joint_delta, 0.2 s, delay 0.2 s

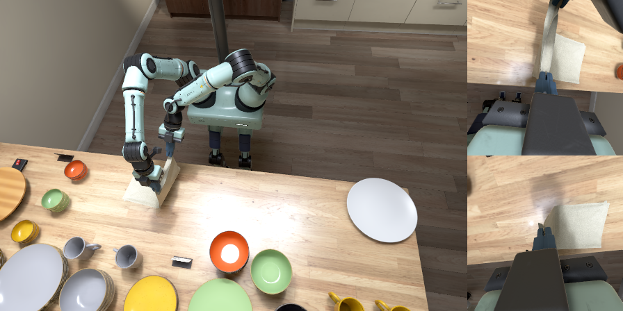R joints -10 32 -8 81 -17 55 10, 506 -183 187, 17 5 -99, 0 -100 -5, 3. L joints -35 38 22 110 -77 46 107, 345 -172 185, 50 -18 -85, -5 -98 18, 2. Torso joints 330. Camera 842 243 1143, -47 -13 -87, -16 99 -6

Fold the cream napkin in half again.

R524511500483507515474497 L505531510464520490470498
